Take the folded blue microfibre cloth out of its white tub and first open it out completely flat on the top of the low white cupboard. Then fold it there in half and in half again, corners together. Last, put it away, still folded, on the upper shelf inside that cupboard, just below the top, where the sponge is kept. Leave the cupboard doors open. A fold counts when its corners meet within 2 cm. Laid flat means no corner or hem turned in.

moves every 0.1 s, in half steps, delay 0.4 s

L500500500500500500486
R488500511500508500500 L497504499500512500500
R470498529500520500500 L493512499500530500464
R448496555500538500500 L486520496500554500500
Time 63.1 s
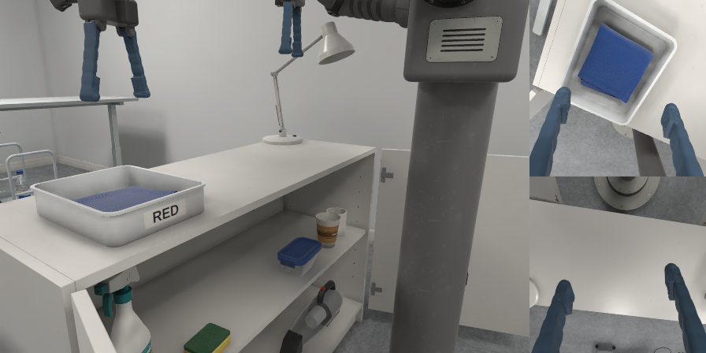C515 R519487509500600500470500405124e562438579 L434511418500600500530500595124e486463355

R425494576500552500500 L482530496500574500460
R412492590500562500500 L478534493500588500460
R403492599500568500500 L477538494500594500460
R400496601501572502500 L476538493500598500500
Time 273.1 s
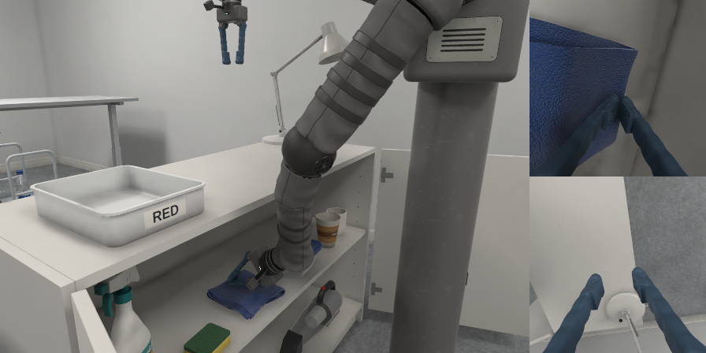C515 R474489569500600500419500558040e557422569 L477641484435560547451420535000e518531409

L583480404451490510510
L584490399441490509500
L574496401436492507505
L559502414428494502500
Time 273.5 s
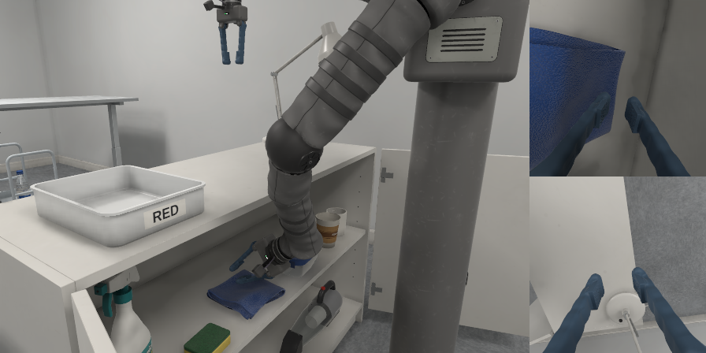C515 R474489569500600500419500558040e557422569 L483634477433563539452423542022e512529400

L543506427425496499505
L533508439422498494500
L525510446421498492505
L522512448423498491500
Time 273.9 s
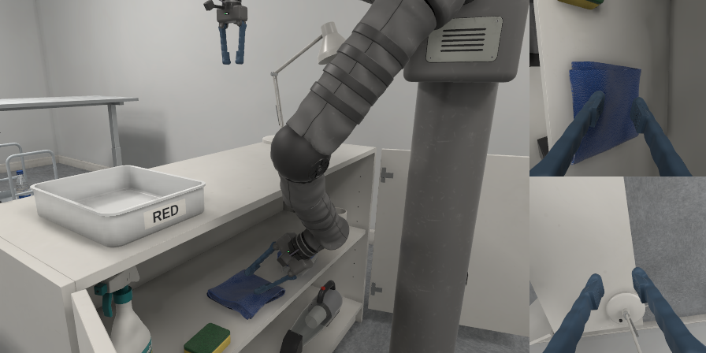C515 R474489569500600500419500558040e557422569 L494633462429569515453438562037e516531396

L521512450425498490503
L518510457433498493500
L514508463444500493500e539510565
L510504476464500496500
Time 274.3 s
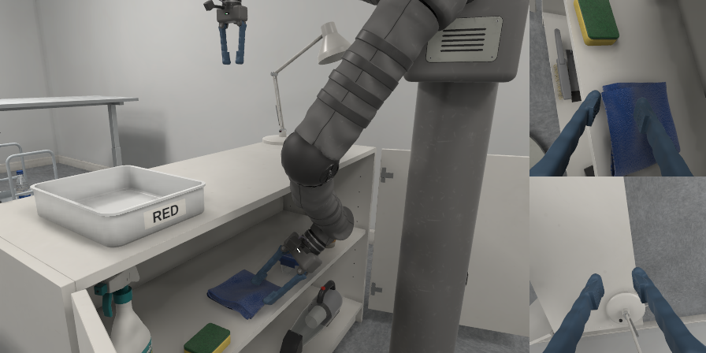C515 R474489569500600500419500558040e557422569 L499634453431571486451468581047e521534402

L504502486480500497500
hold
hold
hold
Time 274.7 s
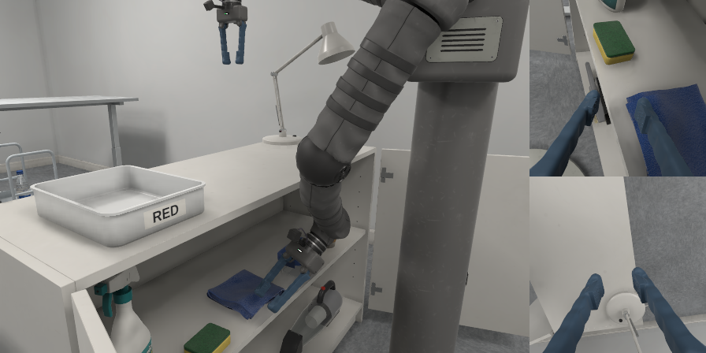C515 R474489569500600500419500558040e557422569 L501636447433566465450495587050e527536409

L500500500
L500502496498500501488
L503506476498504505500
L503512451496510509480
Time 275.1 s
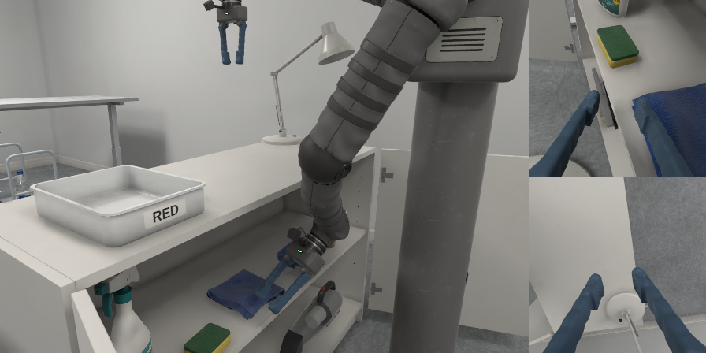C515 R474489569500600500419500558040e557422569 L501636446434565462450500587050e528536413

L500524428493514513500
L493532420492514515500
L487540425494512514500
L485540438495510512500
L487532459
